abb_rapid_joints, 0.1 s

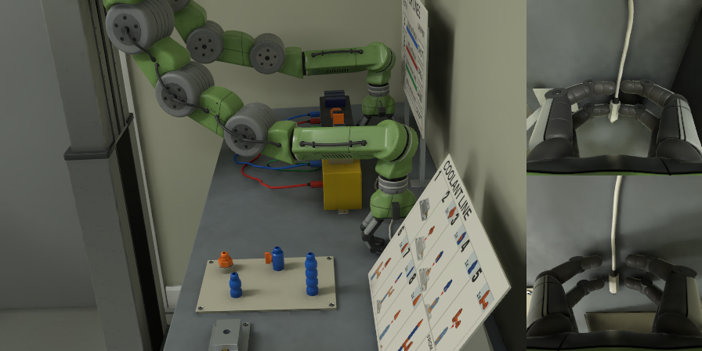R joints 19 32 18 47 140 118 121, 601 -376 849, 0 0 -100, 100 1 0, 28, tips 18 -22 131, 18 22 131, -18 22 131, -18 -22 131. L joints 2 26 37 27 36 -110 34, 628 215 847, 0 0 -100, -100 0 0, 6, tips 19 15 128, 18 -6 123, -18 -12 126, -18 13 127. Torso joints 743. Base. Camera 451 -1641 1649, -8 90 -43, 100 5 -8
T_ROB_R: MoveAbsJ [19.0,31.9,17.5,47.0,140.1,118.4,120.6], vmax, fine, tool0;
T_ROB_R: g_MoveTo 28.5;
T_ROB_R: Set_thumb [18.0,-22.4,130.6];
T_ROB_R: Set_index [18.4,22.1,130.8];
T_ROB_R: Set_middle [-18.4,22.1,131.0];
T_ROB_R: Set_ring [-18.4,-22.2,130.8];
T_ROB_L: MoveAbsJ [1.8,25.9,37.2,27.2,35.6,-110.0,33.5], vmax, fine, tool0;
T_ROB_L: g_MoveTo 5.6;
T_ROB_L: Set_thumb [18.7,15.2,127.5];
T_ROB_L: Set_index [18.4,-6.4,123.1];
T_ROB_L: Set_middle [-18.4,-12.2,126.4];
T_ROB_L: Set_ring [-18.4,12.9,127.0];
Set_torso [743.4];
Set_base [0.0,0.0,0.0];

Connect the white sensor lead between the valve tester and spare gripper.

T_ROB_R: MoveAbsJ [19.1,31.9,17.2,46.9,140.5,117.9,120.9], vmax, fine, tool0;
T_ROB_R: Set_index [18.4,22.2,130.8];
T_ROB_R: Set_middle [-18.4,21.5,130.8];
T_ROB_R: Set_ring [-18.4,-22.3,130.7];
T_ROB_L: MoveAbsJ [1.8,25.8,37.2,27.4,35.4,-109.8,33.4], vmax, fine, tool0;
T_ROB_L: g_MoveTo 18.6;
T_ROB_L: Set_thumb [18.7,22.2,129.5];
T_ROB_L: Set_index [18.4,-19.4,128.1];
T_ROB_L: Set_middle [-18.4,-19.2,128.4];
T_ROB_L: Set_ring [-18.4,18.9,128.0];
